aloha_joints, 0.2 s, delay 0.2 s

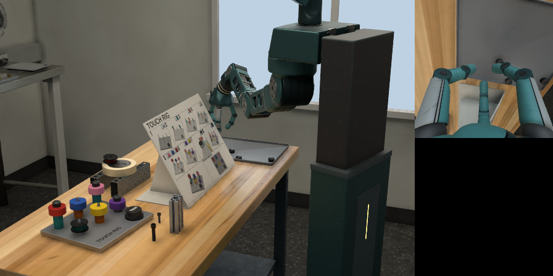R joints 35 62 48 23 -71 144, 641 -337 108, 8 -4 -100, -100 0 -8, 35, tips 0 -26 152, 23 13 152, -22 13 152. Torso joints 576. Base. Camera -833 1318 780, 65 -69 -31, -73 -68 -1
[0.606, 1.076, 0.834, 0.406, -1.244, 2.522, 0.24, 0.000, -0.026, 0.152, 0.023, 0.013, 0.152, -0.022, 0.013, 0.152, 0.576, 0.000, 0.000, 0.000]

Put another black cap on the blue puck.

[0.674, 1.025, 0.847, 0.444, -1.330, 2.453, 0.24, 0.000, -0.026, 0.152, 0.022, 0.013, 0.152, -0.022, 0.013, 0.152, 0.576, 0.000, 0.000, 0.000]
